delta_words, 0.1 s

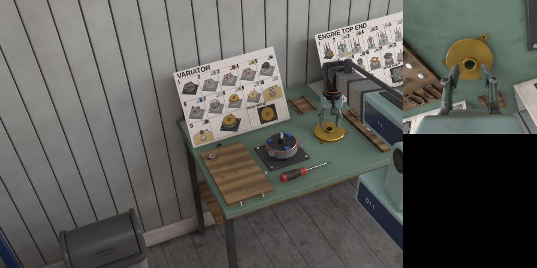R 376 1081 1380, 0 100 0, -100 0 10, 46. Base. Camera 1120, -7 62 78, 99 11 0

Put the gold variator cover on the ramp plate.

R down 3 tipaway 0 B500500500
